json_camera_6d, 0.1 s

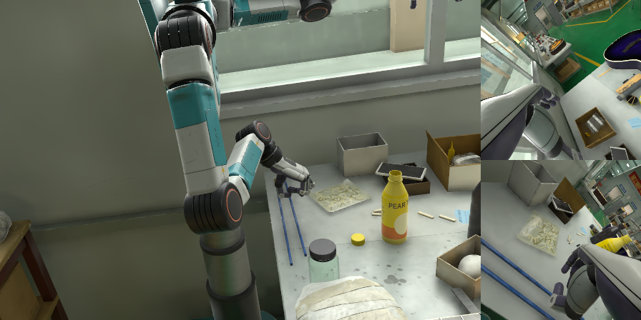R 153 108 1247, 8 94 34, 100 -7 -2, 6, tips 17 30 104, 18 66 105, 6 37 87, -8 31 78, -18 32 70. L 488 -398 1113, 14 88 45, -99 13 4, 93, tips 15 10 122, 21 -103 119, 4 -105 123, -13 -106 119, -28 -102 98. Camera 751, -14 -88 -45
{"right": {"position": [0.153, 0.108, 1.247], "rotation": [-0.009, -0.343, 0.939, 0.997, -0.074, -0.018], "gripper": 0.006, "thumb": [0.017, 0.030, 0.104], "index": [0.018, 0.066, 0.105], "middle": [0.006, 0.037, 0.087], "ring": [-0.008, 0.031, 0.078], "little": [-0.018, 0.032, 0.070]}, "left": {"position": [0.488, -0.398, 1.113], "rotation": [0.024, 0.452, -0.892, -0.990, 0.132, 0.040], "gripper": 0.093, "thumb": [0.015, 0.010, 0.122], "index": [0.021, -0.103, 0.119], "middle": [0.004, -0.105, 0.123], "ring": [-0.013, -0.106, 0.119], "little": [-0.028, -0.102, 0.098]}}

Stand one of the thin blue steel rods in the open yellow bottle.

{"right": {"position": [0.131, 0.124, 1.280], "rotation": [-0.010, -0.345, 0.939, 0.997, -0.074, -0.017], "gripper": 0.006, "thumb": [0.017, 0.030, 0.104], "index": [0.017, 0.066, 0.105], "middle": [0.006, 0.036, 0.086], "ring": [-0.008, 0.031, 0.078], "little": [-0.018, 0.032, 0.071]}, "left": {"position": [0.488, -0.398, 1.113], "rotation": [0.025, 0.451, -0.892, -0.990, 0.134, 0.040], "gripper": 0.093, "thumb": [0.015, 0.010, 0.122], "index": [0.021, -0.103, 0.119], "middle": [0.004, -0.105, 0.123], "ring": [-0.013, -0.106, 0.119], "little": [-0.028, -0.102, 0.098]}}
